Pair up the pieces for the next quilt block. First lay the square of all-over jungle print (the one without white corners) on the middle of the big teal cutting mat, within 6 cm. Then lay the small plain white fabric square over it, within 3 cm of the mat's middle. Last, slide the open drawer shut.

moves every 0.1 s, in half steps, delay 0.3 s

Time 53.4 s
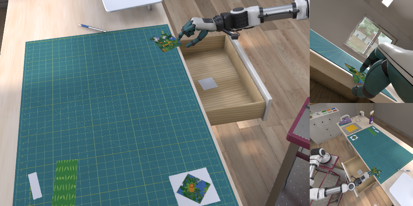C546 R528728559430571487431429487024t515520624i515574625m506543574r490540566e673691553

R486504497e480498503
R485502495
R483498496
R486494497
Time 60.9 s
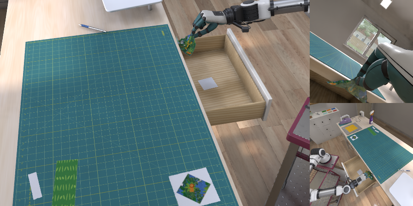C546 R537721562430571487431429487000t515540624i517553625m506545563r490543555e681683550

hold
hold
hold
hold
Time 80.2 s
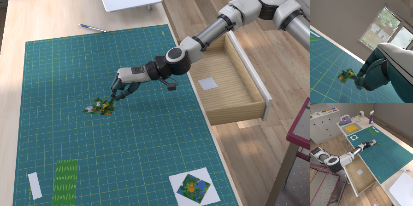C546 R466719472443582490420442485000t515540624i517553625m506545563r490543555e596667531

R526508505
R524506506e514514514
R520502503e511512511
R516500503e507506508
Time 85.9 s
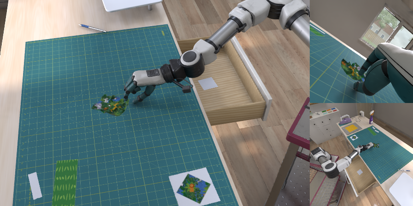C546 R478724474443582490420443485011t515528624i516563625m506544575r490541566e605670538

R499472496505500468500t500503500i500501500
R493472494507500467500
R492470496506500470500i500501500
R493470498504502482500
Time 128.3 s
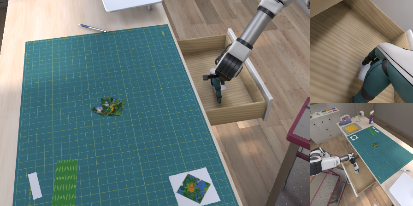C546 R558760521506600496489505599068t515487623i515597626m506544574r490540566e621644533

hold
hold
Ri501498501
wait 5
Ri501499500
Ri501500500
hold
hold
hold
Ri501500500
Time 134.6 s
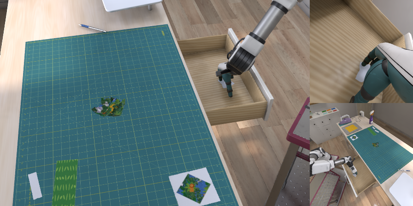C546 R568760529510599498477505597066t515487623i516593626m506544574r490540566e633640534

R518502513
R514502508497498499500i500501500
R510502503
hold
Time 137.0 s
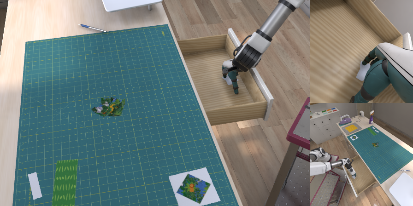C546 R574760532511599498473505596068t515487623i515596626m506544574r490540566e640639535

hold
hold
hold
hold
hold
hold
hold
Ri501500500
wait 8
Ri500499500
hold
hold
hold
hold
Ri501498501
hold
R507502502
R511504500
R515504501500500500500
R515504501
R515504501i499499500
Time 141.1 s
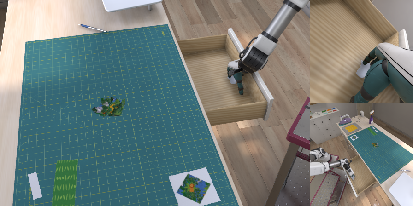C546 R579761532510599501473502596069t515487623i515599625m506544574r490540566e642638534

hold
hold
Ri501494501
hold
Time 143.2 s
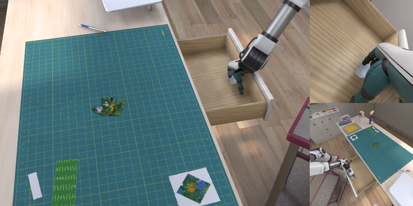C546 R579760532510599501473502596068t515487623i515597626m506544574r490540566e642638534

Ri501496501
hold
Ri502495501
Ri502494502
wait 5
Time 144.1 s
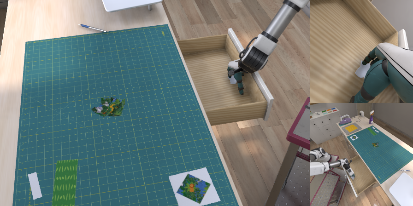C546 R579760532510599501473502596068t515487623i516597626m506544574r490540566e642638534

hold
hold
Ri501496501
hold
hold
Ri501497500
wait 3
Ri501496501
Ri501495501
Ri501494502
hold
Ri502493502
Ri502494501
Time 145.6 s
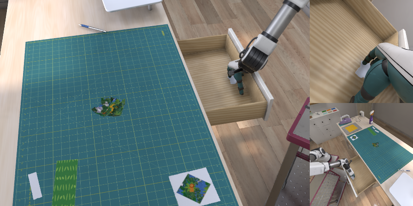C546 R579761532510599501473502596068t515487623i515598625m506544574r490540566e642638534

hold
hold
hold
hold
hold
hold
hold
hold
hold
hold
hold
hold
hold
Ri501494501
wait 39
R469506601494522502500
R436506705491546505500
R444510698489544506500e492556535
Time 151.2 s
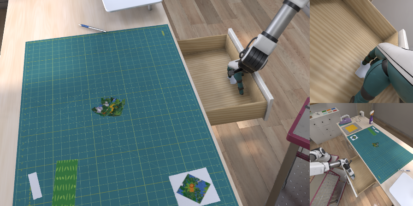C546 R579761532510599501473502596068t515487623i516597625m506544574r490540566e642638534

R475512605493524503500i501507500
R497514527i501515500
R504514505i501519499
Ri501522499
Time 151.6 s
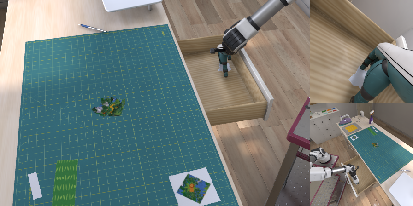C546 R569760562507600496496505600059t515487623i515578627m506544574r490540566e642645539

Ri502524498
R505514502i502523497
Ri502521496
hold
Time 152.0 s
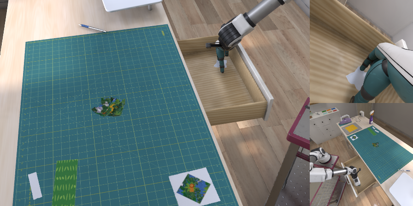C546 R568760565506600496499504600059t515487623i516580627m506544574r490540566e641645539

hold
hold
Ri501500500
Ri501498501
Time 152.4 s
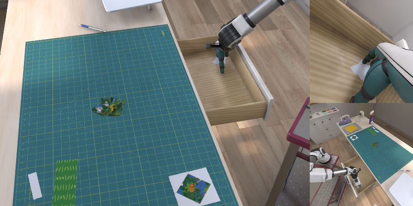C546 R568761565506600496499504600071t515487623i516602624m506544574r490540566e641646539

Ri500496501
Ri500494502
Ri500493502
Ri500492502
Ri500491502
Ri500490502
Ri500489503
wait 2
Ri500491502
hold
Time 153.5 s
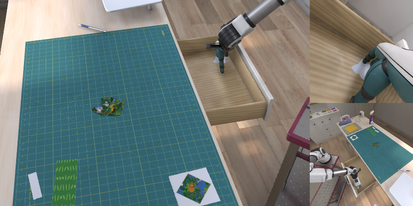C546 R568761566506600496498504600070t515488623i516601625m506544574r490540566e641646539

hold
hold
hold
hold
hold
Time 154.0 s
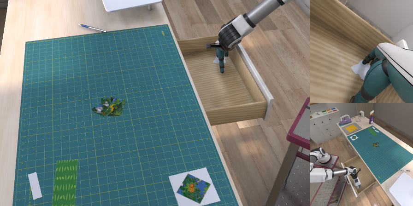C546 R568760566506600496498504600069t515488623i516600625m506544574r490540566e641646539

hold
hold
Ri500493501
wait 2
Ri500492502
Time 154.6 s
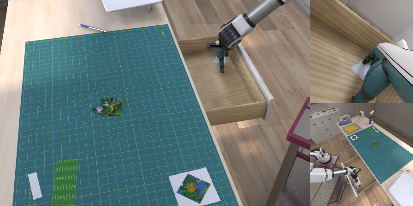C546 R568760566506600497498504600069t515488623i515599625m506544574r490540566e641646539

hold
Ri500491502
hold
R504508492i501492502
R503508486
R499506475494500502500i501491502
R496504465
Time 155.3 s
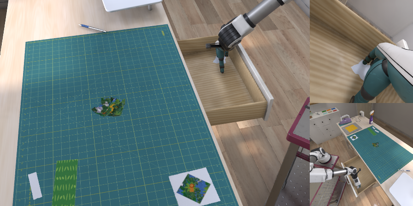C546 R568760566506600496498504600069t515488623i515600625m506544574r490540566e641646539

R495502457495500504500
R493502453495500504500
R491502452495500504500
R489502453495500504500i502493501
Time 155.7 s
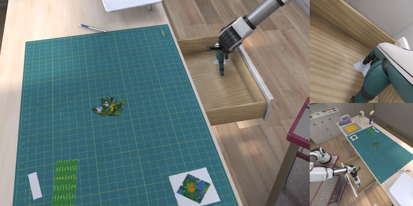C546 R567760561505600496498504600069t515488623i514599625m506544574r490540566e640645539

R489502455495500504500i502494501
R490502457495500504500
R493502464497500503500
R494502472497500503500
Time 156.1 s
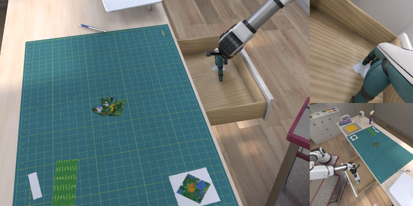C546 R564760551502600496499504600068t515488623i515597626m506544574r490540566e638645538

R497498480
R500494489i501494501
R500490496
R502484499
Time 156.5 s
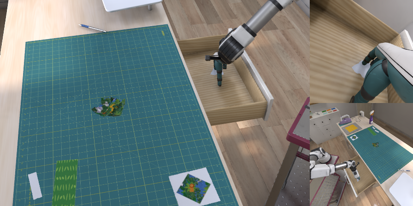C546 R562760545500600495499505600068t515487623i516597626m506544574r490540566e636644537

R503482501i499509498
R504484500i499513497
R503490501i499512497
Ri499506499
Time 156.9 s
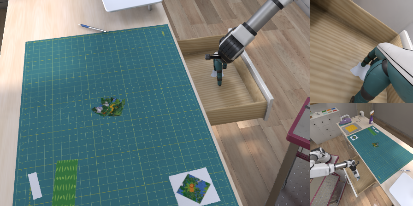C546 R562758544500600494499506600065t515487623i517592627m506544574r490540566e636643537

hold
hold
hold
hold
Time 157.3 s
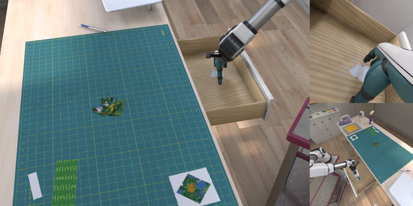C546 R562757544500600494499506600072t515487623i515606623m506544574r490540566e637642536

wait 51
R503496501t500513502i500487502
R501496504t501517500i500483500
R501496504500502500500t500515497i500485496
R502498506502504499500t500510492i500488486
R503498507503504501500t501511485i501489484
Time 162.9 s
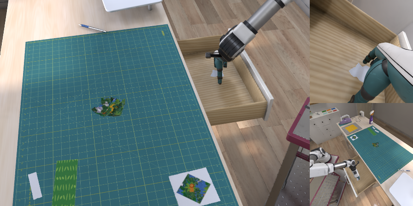C546 R562757544500600494499506600060t515495624i515597625m506544574r490540566e637642536

R503498507501504502500t501510486i501490488
R501496508500504500500t501511490i501490495
R501496508502504499500t500507497i500499499
R501498508t500505498i500497499m500500499r500500499
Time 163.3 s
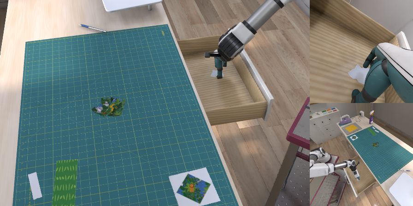C546 R562757545499600495501505600033t516513613i516578610m506544574r490540566e637642536

R501498508502502499500t500502500i500496500m500500501r500499500
R501498508502504499500t500502500m500500501r500500501
R501498508501504502500r500500501
R502498510501504502500t501500500m500500499
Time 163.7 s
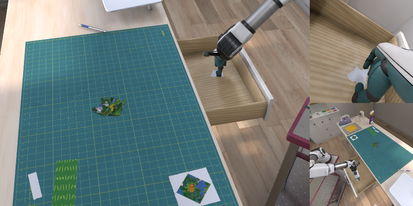C546 R562757547500600496503504600021t516522606i517572607m506544574r490540566e636643536

R502498510502504499500t500502499i500497499m500500498r500500498
R501498508502504499500t500500499i500499500m500500499r500500499
R501498508t500503499i500497499m500500499r500500499
R503498507500504500500t501501501i500501501m500500501r500500501
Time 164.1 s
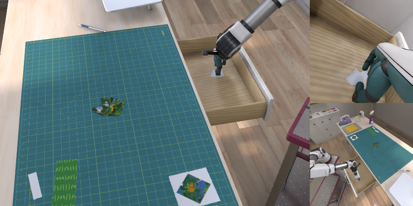C546 R562757549499600497506503600018t517523606i517568608m506544574r490540567e636643537

R503498507502504499500
R501500508503504501500t500500501
R501500508i500501500
R503500507500504500500
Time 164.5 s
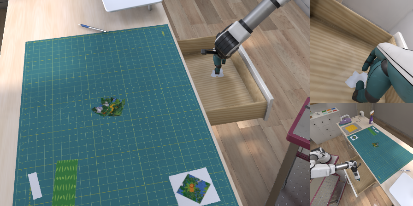C546 R562757551500600497509503600015t517525606i517567608m506543574r490540566e635644537

R503500507502504499500e490500497
R501500508502504499500
R500500506
R502502506501504502500
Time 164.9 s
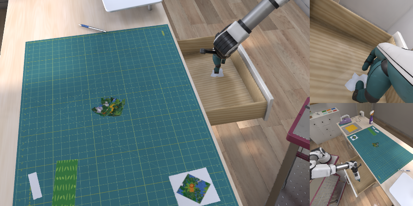C546 R562758552500600498512502599016t517525607i517568608m506544574r490540566e634645537

R501502504
R501502502502502499500
R500502500
hold
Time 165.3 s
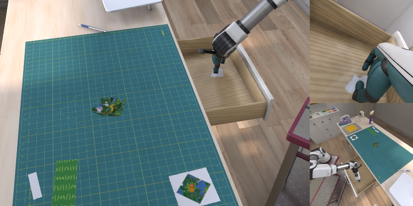C546 R561759554499600499515501599016t517525607i517568608m506544574r490540566e633645537

hold
hold
R503500501
R504504500
R504508499
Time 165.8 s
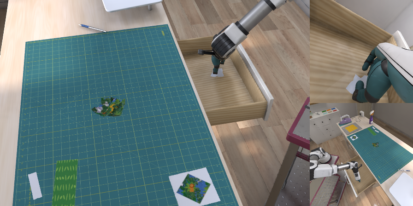C546 R561759554500600500515500599016t517525607i517569608m506544574r490540566e632646537

R502510499
R502512499
R503514501
R503512501
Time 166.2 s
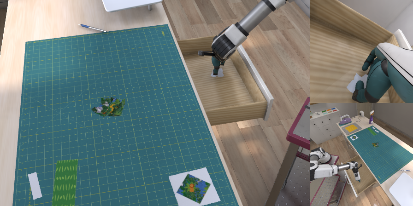C546 R561761553500600500515500599016t517525607i517568608m506544574r490540566e632647538

R502506499
R502502499
hold
hold
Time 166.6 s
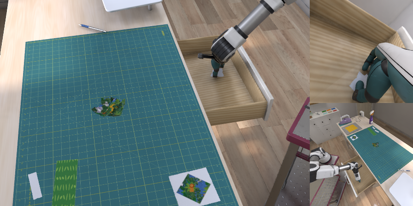C546 R561764554500600500515500599016t517525607i517569608m506544574r490540566e631649539

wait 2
R504500500t500505500i500495500
hold
Ri500495500
Ri501495500
Ri501495500
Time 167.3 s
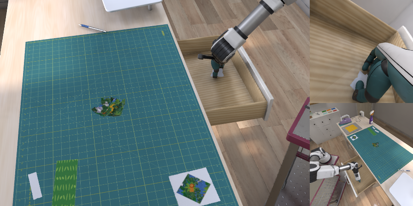C546 R561765554500600500515500599014t517526607i517567608m506544574r490540566e630650539

Rt501502500i501495500
Rt500503500i500495500
Rt500504500i500495500
Rt500504500i500495500
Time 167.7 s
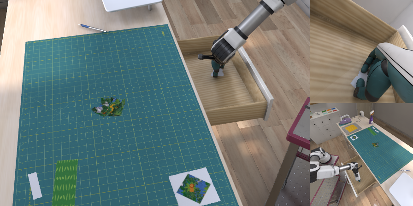C546 R561765554500600500515500599007t517530607i518561608m506544574r490540566e630650539

Rt500504500i501495500
Ri501495499
Rt500503500i501495499
Rt500503500i500496499
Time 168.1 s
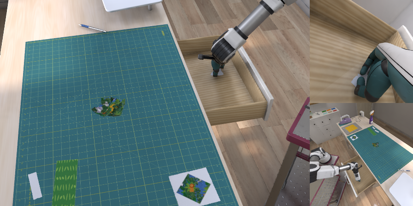C546 R561765554500600500515500599000t517534607i519555608m506543574r490540566e630650539

Rt500504500i500497499
Rt500505500
Rt500505499
Rt500506499
